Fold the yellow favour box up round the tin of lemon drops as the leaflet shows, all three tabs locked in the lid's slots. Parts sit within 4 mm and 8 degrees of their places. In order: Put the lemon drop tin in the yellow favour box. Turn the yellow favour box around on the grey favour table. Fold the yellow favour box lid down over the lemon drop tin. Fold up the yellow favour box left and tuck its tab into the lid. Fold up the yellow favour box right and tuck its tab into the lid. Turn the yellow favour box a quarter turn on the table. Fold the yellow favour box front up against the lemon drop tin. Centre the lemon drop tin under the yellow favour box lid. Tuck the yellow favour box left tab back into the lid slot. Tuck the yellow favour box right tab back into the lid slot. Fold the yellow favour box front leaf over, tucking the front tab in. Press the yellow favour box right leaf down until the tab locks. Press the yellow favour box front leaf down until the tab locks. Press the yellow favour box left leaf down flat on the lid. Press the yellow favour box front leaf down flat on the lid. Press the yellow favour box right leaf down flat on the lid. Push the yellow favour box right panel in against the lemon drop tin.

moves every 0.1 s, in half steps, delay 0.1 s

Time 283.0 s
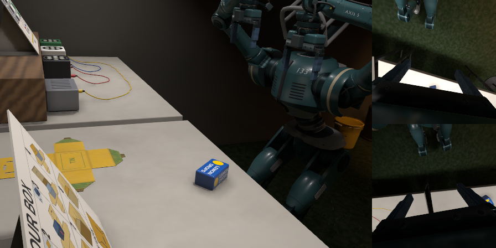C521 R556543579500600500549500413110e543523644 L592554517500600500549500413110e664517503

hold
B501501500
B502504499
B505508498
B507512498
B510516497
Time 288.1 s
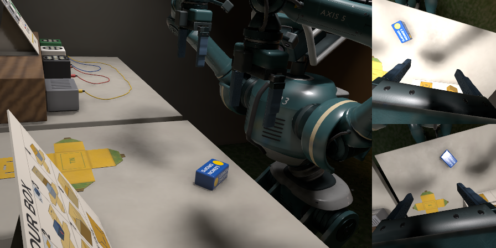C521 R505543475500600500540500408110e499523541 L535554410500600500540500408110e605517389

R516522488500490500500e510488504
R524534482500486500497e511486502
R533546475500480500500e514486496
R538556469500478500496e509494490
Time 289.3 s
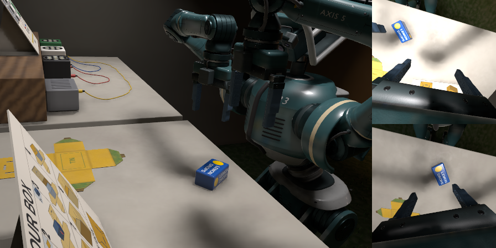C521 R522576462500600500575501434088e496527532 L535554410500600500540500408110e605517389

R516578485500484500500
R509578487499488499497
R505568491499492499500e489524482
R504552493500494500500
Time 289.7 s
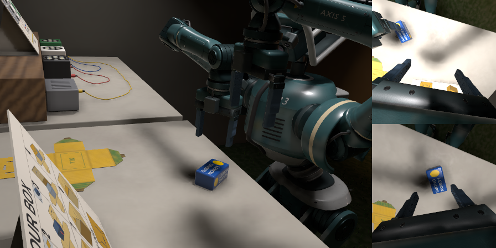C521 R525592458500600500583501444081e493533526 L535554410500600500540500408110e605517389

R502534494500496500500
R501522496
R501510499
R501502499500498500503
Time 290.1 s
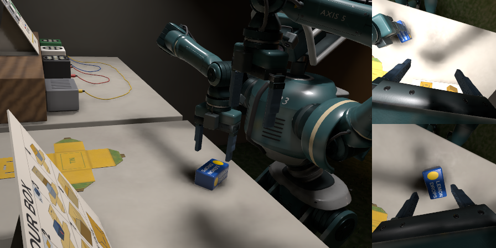C521 R526601457500600500585500447081e492536524 L535554410500600500540500408110e605517389

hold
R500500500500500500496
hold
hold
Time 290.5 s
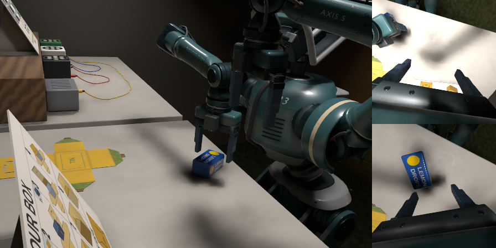C521 R526601457500600500585500447080e492536523 L535554410500600500540500408110e605517389

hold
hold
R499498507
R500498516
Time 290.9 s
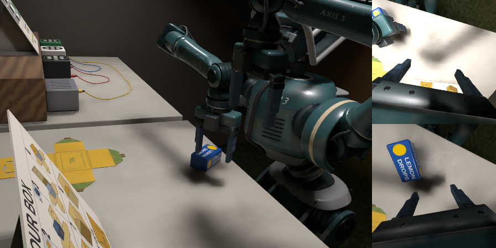C521 R526601457500600500585500447080e492536523 L535554410500600500540500408110e605517389

R498500533
R497504546
R498506560500502500500
R498506568e491494561
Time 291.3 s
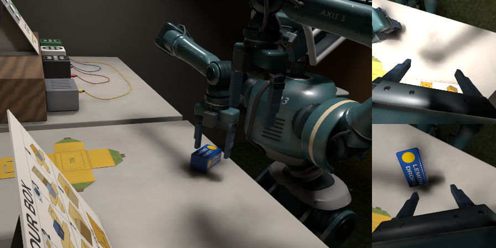C521 R525602466500600500585500447080e490536532 L535554410500600500540500408110e605517389

R496510571500502500500
R493520566500502500503
R496540547
R499556528501500499491
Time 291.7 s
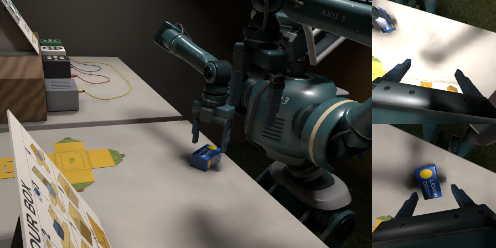C521 R524604478500600499584500446083e488537542 L535554410500600500540500408110e605517389

R501562511e490522494
R499554504501500501495
R500538500
R501524499
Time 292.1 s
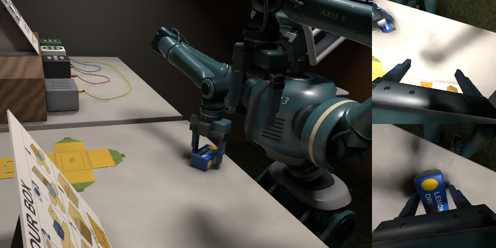C521 R524616481500600500584501446072e486541542 L535554410500600500540500408110e605517389

R501512499
hold
hold
R500500500500500500496
hold
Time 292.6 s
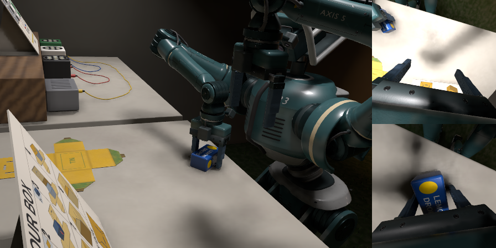C521 R525618481499600500584501446072e485542541 L535554410500600500540500408110e605517389

hold
R500500500500500500496
hold
hold
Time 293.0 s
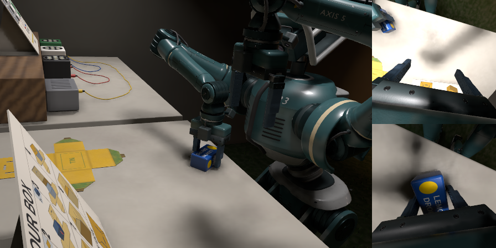C521 R525618481499600500584501446064e485542541 L535554410500600500540500408110e605517389

R500498500500500500496
hold
R500500500499500499496
hold
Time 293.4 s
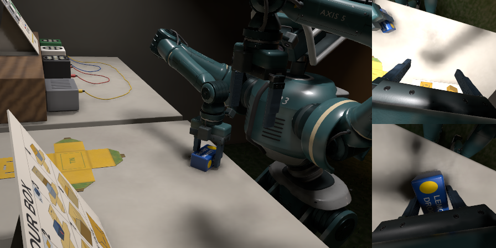C521 R525618481499600500584501446057e485542541 L535554410500600500540500408110e605517389

R500500500500500500500
R500500500
R500500500500500500496
hold
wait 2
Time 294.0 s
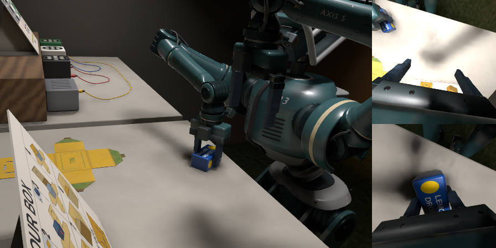C521 R525618481500600500584500446056e485543541 L535554410500600500540500408110e605517389

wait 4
R497492500500502500500
R496482502500504500500
R490464499500506500500
R486452498500508500500
R474452499500518500500
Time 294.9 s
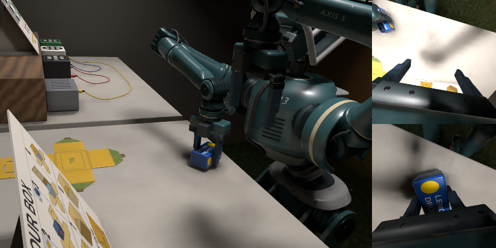C521 R523613481500600500582500443056e486540544 L535554410500600500540500408110e605517389

R465460501500526500500
R457472500500534500500e507486525
R454480497500536500500
R451484494500538500500
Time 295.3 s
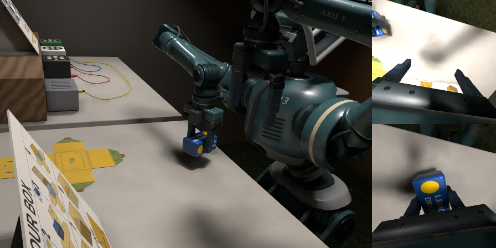C521 R516606481500600500569500428056e487538549 L535554410500600500540500408110e605517389

R447486496500538500500
R443486495501538501500
R442486494501538501500
R443488492499538501500e505496507
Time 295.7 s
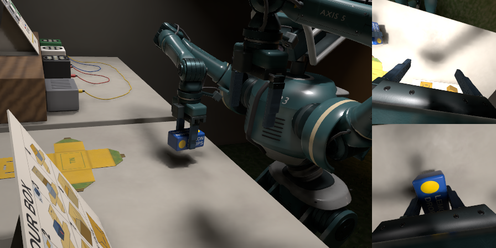C521 R506604480500600500550500413056e487538552 L535554410500600500540500408110e605517389

R441492491499538501500
R440492492500538500500
R442492494500538500500
R442492494500538500500
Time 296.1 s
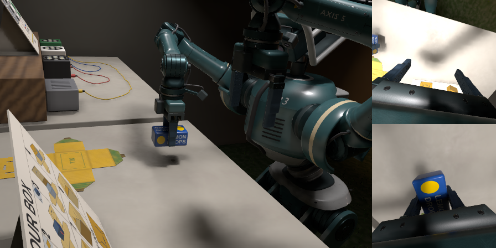C521 R494602478500600500524500403056e488538552 L535554410500600500540500408110e605517389

R440494492500538500500e501496490
R440498489500538500500
R439498491500538503500
R437500492500538503500
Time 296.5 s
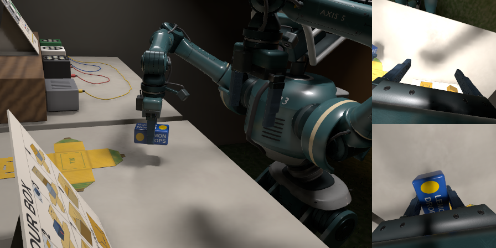C521 R482601476501600500497500400056e488538551 L535554410500600500540500408110e605517389

R437498492500538500500
R434498493500538500500
R432500493499538501500
R430502494499538501500
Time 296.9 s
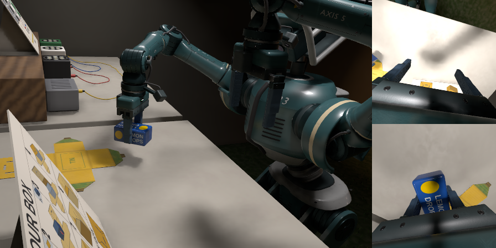C521 R468601475501600500469501405056e486540547 L535554410500600500540500408110e605517389

R429504493500538500500
R426506490500536500500e496512459
R424508489501536501500
R429508490500538503500
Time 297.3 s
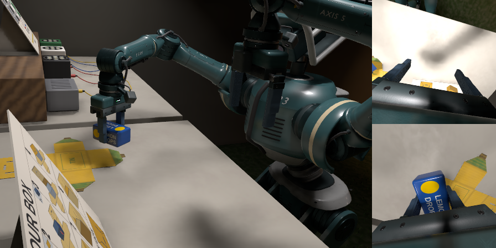C521 R453602473501600500445501417056e485543541 L535554410500600500540500408110e605517389

R436510491499538501500
R440514492499538501500
R443516495500538500500
R450516496501538501500
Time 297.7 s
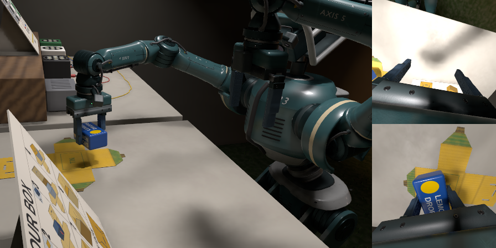C521 R439604471501600500424501435056e484548531 L535554410500600500540500408110e605517389

R460516497501534501500
R471524496500528503500
R480532496499522501500
R489530498500514500500
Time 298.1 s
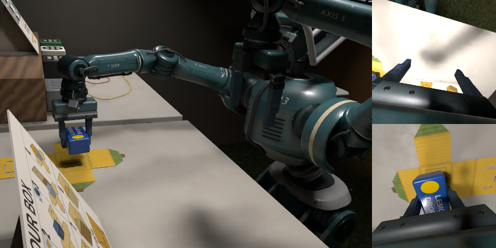C521 R431608470501600500411501455056e485555522 L535554410500600500540500408110e605517389

R496520499500506500500
R500508500
hold
hold
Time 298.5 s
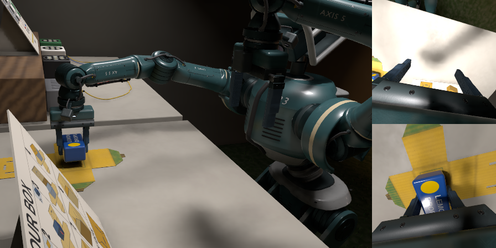C521 R429613470500600500408500461056e484558521 L535554410500600500540500408110e605517389

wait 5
R500500500
R500502500
R497506500
R494508500500502500500
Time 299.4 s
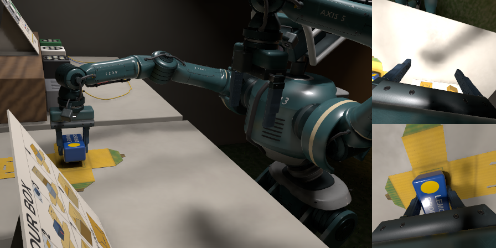C521 R429613470500600500408500461056e484558521 L535554410500600500540500408110e605517389

R494512500
R497514500
R499514501
R501512501
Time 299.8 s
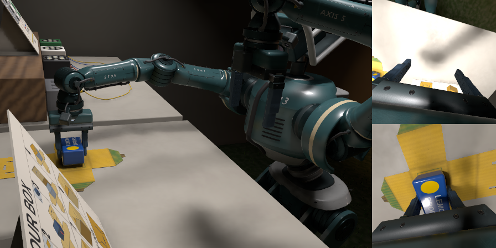C521 R428616470500600500408500462056e484560520 L535554410500600500540500408110e605517389

R501508501
R500506500
hold
hold
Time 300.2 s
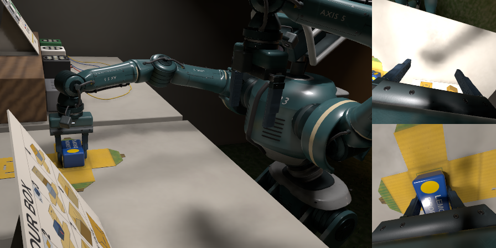C521 R428618470500600500408500462056e484561521 L535554410500600500540500408110e605517389

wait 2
R501500499500500500514
R501500499500500500504
R500500500500500500511
hold
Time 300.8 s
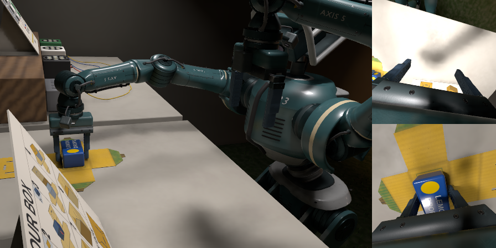C521 R428618470500600500408500462069e484560521 L535554410500600500540500408110e605517389

hold
hold
hold
R500502500
R500504500
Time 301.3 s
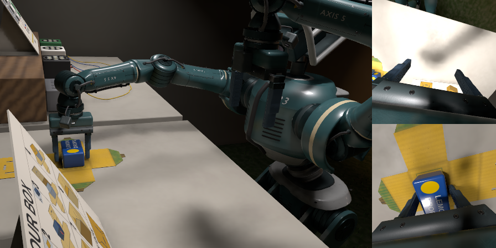C521 R428618470500600500408500462072e484561521 L535554410500600500540500408110e605517389

R500506500
hold
R499502499
hold
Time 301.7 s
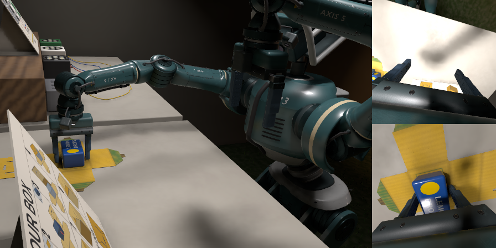C521 R428619470500600500408500462072e484561520 L535554410500600500540500408110e605517389

R501500499
hold
R500500500
hold
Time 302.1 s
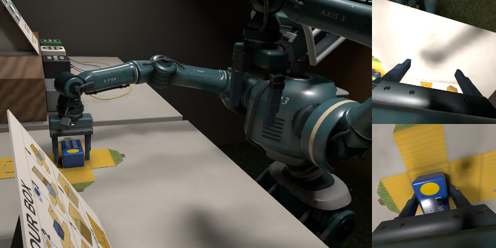C521 R428619470500600500408500462072e484561520 L535554410500600500540500408110e605517389

R500502500
R500504503
R499506501
hold
R500506500
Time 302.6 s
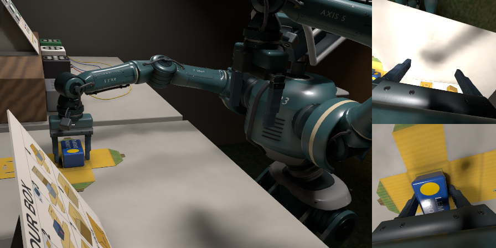C521 R428619470500600500408500462072e484561520 L535554410500600500540500408110e605517389

hold
hold
R500506500500502500500
R500506500500506500500
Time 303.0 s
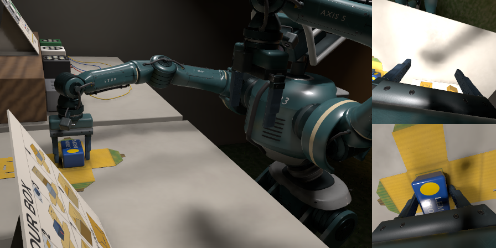C521 R428619470500600500408500462072e484561521 L535554410500600500540500408110e605517389

R503506500500514500500
R506504500500520500500
R510504501500524500500
R511504502500528500500
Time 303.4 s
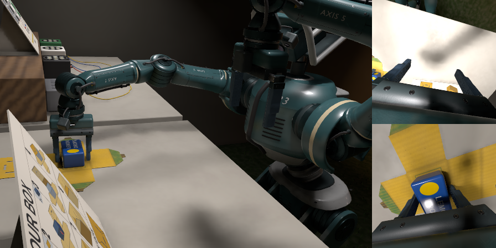C521 R429619470500600500403500474072e484560522 L535554410500600500540500408110e605517389

R511504502500530500500
R511504499500530500500
R511504499500528500500
R511504502500528500500
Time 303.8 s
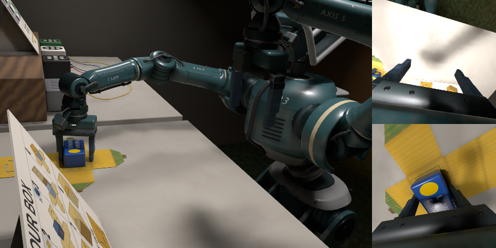C521 R432619471500600500400500494072e483558525 L535554410500600500540500408110e605517389

R511506502500530500500
R510506501500530500500e502488507
R508506499500526500500
R507504498500522500500
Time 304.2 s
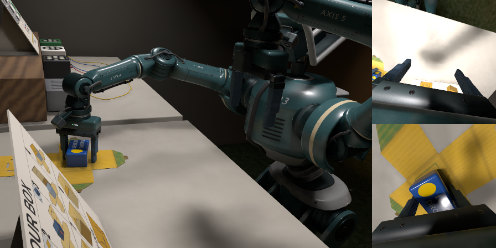C521 R433619471500600500401500513072e483556527 L535554410500600500540500408110e605517389

R507506498500516500500
R504506498500510500500
R503506500500506500500
hold
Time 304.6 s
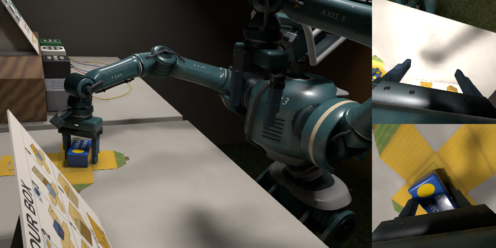C521 R434619471500600500403500523072e483555527 L535554410500600500540500408110e605517389

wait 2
R500504500
R500500500
R501496501500498500503
R501494499500488500500
R499494499500478500496
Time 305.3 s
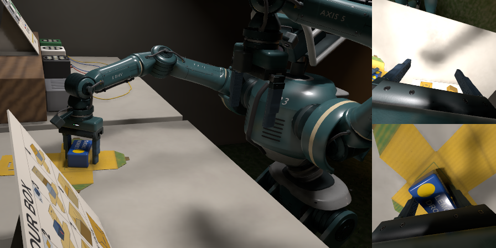C521 R435619471500600500402500522075e483555528 L535554410500600500540500408110e605517389

R499496499500472500496
R497496500500472500496
R497496500500474500497
R497498500500478500500
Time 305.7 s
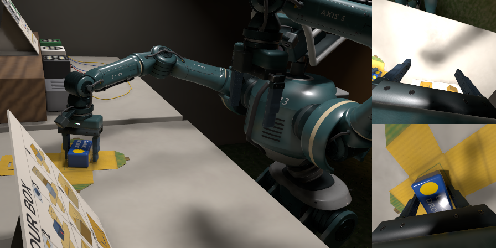C521 R434618471500600500400500503066e483555527 L535554410500600500540500408110e605517389

R497500500500484500500
R497502500500490500500
R499502501500494500500
hold
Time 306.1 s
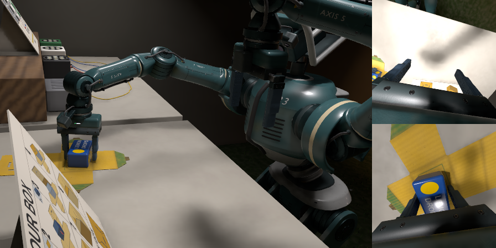C521 R434618471500600500400500492066e483556527 L535554410500600500540500408110e605517389

R500500500
R500500500500500500496
hold
R500500500500500500496
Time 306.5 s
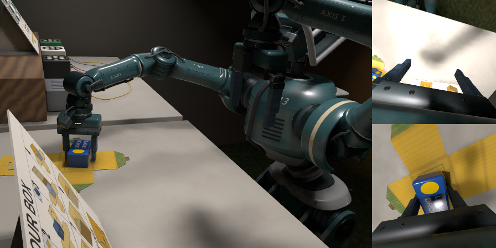C521 R434618471500600500400500492062e483556527 L535554410500600500540500408110e605517389

hold
R500500500500500500496
R500500500
R500500500500500500496
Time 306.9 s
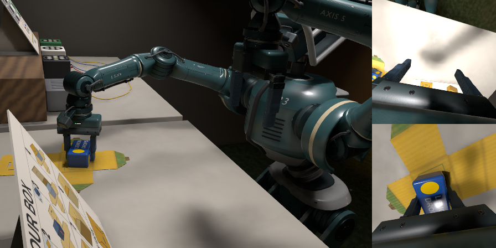C521 R434618471500600500400500492056e483556527 L535554410500600500540500408110e605517389

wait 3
R500498500
hold
R500494497
R500490497
R497490497500492500500
R494494498500484500500
R491500498500480500500
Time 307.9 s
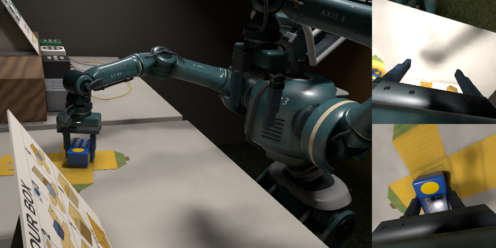C521 R434617471500600500401501490056e483555527 L535554410500600500540500408110e605517389

R491500498500480500500
R493498496500482500500
R493498496499488501500
R494500498499492501500
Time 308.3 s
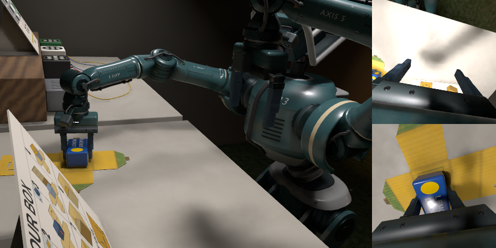C521 R432617470501600500403501476056e484557524 L535554410500600500540500408110e605517389

R496498499500496500500
R499498499
hold
hold
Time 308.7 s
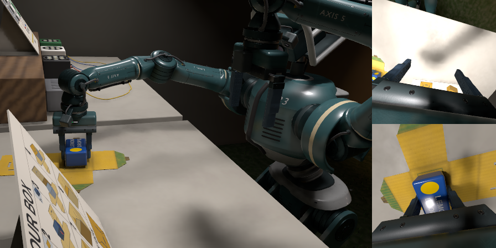C521 R431617470501600500404501472056e484558523 L535554410500600500540500408110e605517389

hold
R500500500
R501500499
R501502499
R501504499
hold
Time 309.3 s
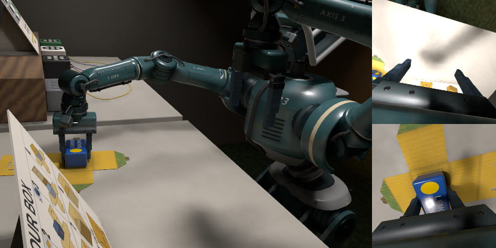C521 R431617469500600500404500472056e484558523 L535554410500600500540500408110e605517389

R503502500500500500519
hold
R500500500
hold
